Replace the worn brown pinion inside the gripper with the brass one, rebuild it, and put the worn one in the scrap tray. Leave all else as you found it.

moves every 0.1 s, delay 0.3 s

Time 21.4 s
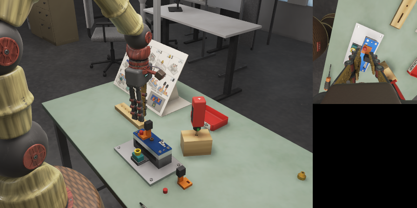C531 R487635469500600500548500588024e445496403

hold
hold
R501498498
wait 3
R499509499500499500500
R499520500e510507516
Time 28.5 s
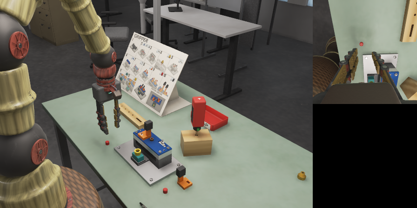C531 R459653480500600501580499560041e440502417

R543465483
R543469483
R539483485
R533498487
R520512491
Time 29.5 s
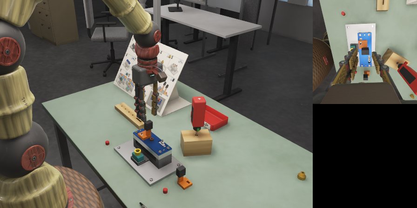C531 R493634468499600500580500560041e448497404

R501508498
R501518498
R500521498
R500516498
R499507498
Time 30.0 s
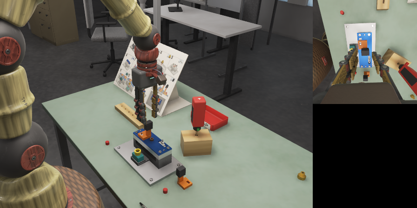C531 R493638468500600500580500560041e449498406

R499501498
hold
R500499499500501500478
hold
R500499499500500500500
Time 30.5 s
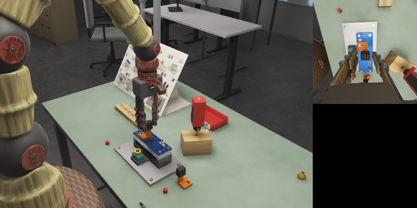C531 R493644468500600500580500560041e451500408

R500498498
hold
hold
hold
hold
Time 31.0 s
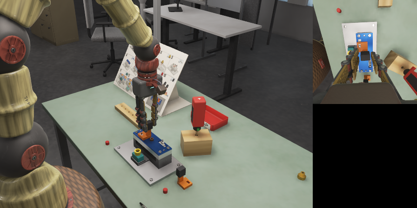C531 R493644468500600500580500560031e451500408

R500499499500500500492
hold
hold
hold
hold
hold
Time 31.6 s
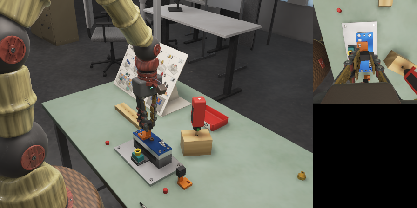C531 R493644468500600500580500560026e451500408

R500493498
R500487498
R500483499
R500481499
R502474502
R504468506
R510477518
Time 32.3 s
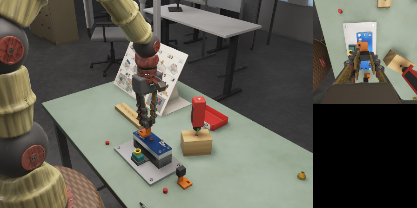C531 R493639468500600500580500560025e449498405

R517494531
R521514540
R522525543
R521533539
R518537534
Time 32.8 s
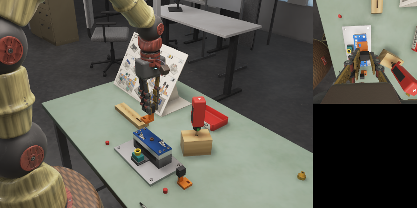C531 R497630475500600500580500560025e450498408

R514543525
R510545518
R505539509
R502528503
R500518499
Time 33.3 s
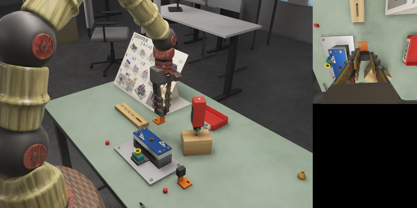C531 R507648495499600498580501560025e463512428

R500510498
R500504498
hold
hold
R500499499500500500516
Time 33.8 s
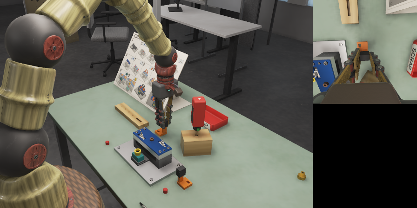C531 R509663498500600500580500560025e467521435

hold
hold
hold
hold
hold
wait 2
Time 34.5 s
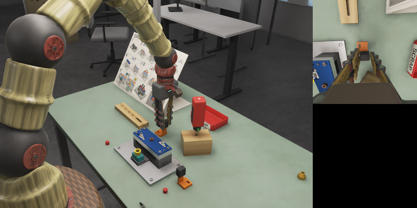C531 R509663498500600500580500560034e467521436

R500490498
R500480498500500500524
R500469499501498500500
R500463499500495500500
R502455498500489500500
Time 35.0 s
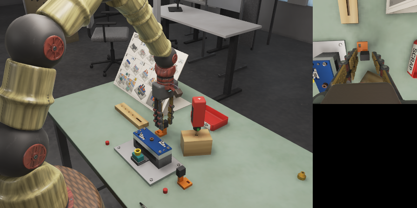C531 R509663498500600499580500560042e467520435

R503449496500484501500
R506445494500481501500
R509446491499480500500
R513448489499480500500
R517450485500480501500
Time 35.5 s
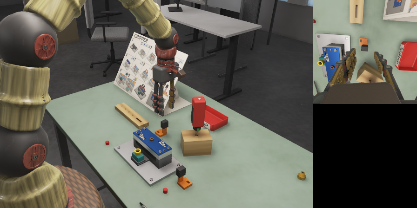C531 R510642498500600501571499571057e462511427

R523454480500480501500
R528458476500481500500
R531463473499481500500
R532467471499481500500
R533476471500481500500
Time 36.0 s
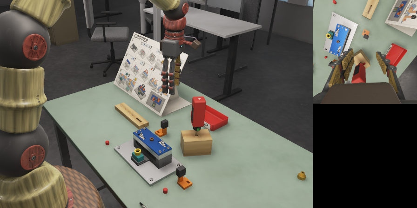C531 R519614490500600501537499593066e459501414

R532488472500482500500
R524511477499483500500
R516529485499485500500
R507532493500489500500
R501523497500494499500
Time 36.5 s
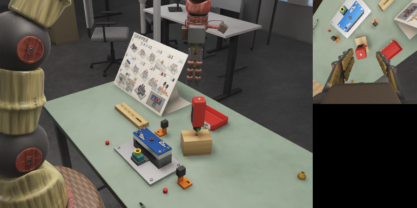C531 R534603477500600501507499600066e462499408

R498510498500498499500
R498502498
hold
hold
hold
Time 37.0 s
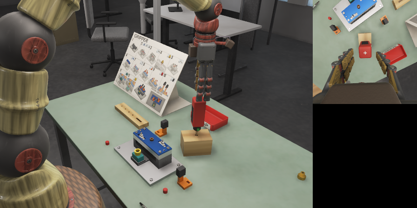C531 R538615474500600500490500600066e467502410

hold
R499507500
R499516501500499500500
R499530501
R500539501
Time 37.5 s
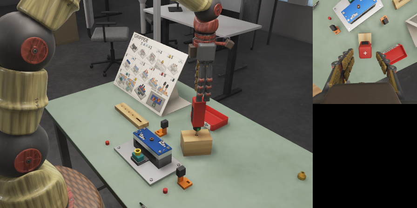C531 R538615474500600500490500600066e467503410

R499546499
R499546499
R499539499
R498530499
R499520499
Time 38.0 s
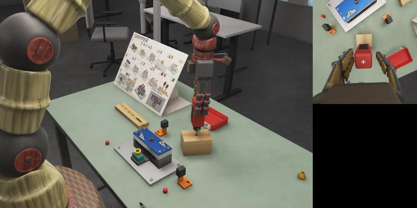C531 R538632475500600499490501599066e472508415

R499514497
R500506495500500499500
R500502492498500499500
R501499491497500499500
R501499492497500500500
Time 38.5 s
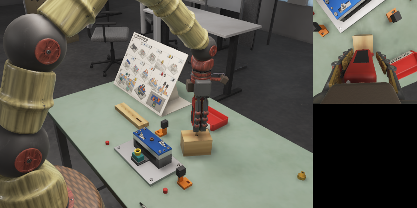C531 R538648475500600499490500599066e477514419

R501499492497500500500
R500500492
hold
R500498497499500500500
hold
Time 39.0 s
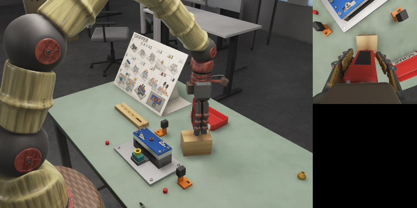C531 R538648472500600495490505599066e477514419

hold
hold
R499495503504500500500
R499491508506500500500
R499485507505500500500
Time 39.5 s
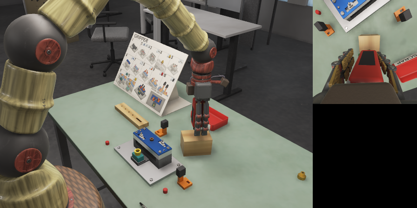C531 R539649471500600494490506599066e477515419

R499483504
R500487501
hold
hold
R500499499500500500466
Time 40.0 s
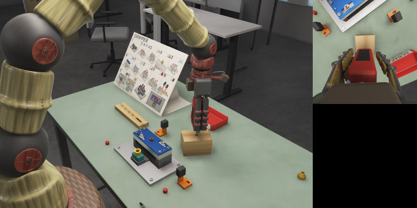C531 R538644473500600500490500599066e475512417

hold
hold
hold
hold
hold
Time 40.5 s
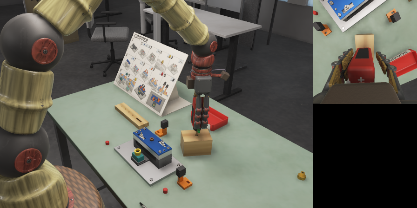C531 R538643474500600500490500599066e475512417

hold
hold
hold
hold
hold
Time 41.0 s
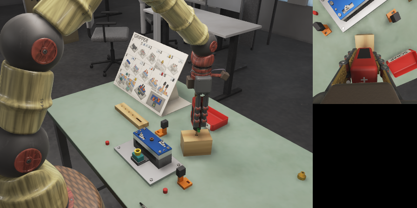C531 R538643474500600500490500599042e475512417

hold
R499490499
R499480499
R500468499
R500463498
R500462498
R499463498
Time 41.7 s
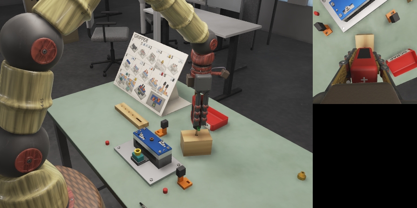C531 R538640474500600499490501599041e474510416

R492464493
R483465485
R471469476
R462477469
R458485466
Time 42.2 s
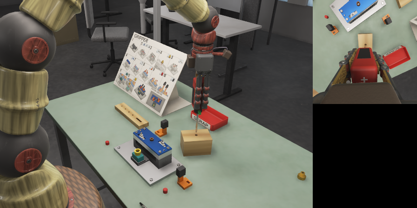C531 R537622473500600500489500599041e467504410

R459492466
R465503471
R473514477
R485520487
R495519494
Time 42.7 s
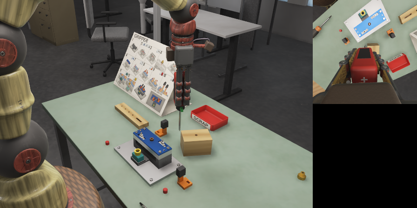C531 R518612458501600501490500599041e450493395

R499511498
hold
hold
hold
hold
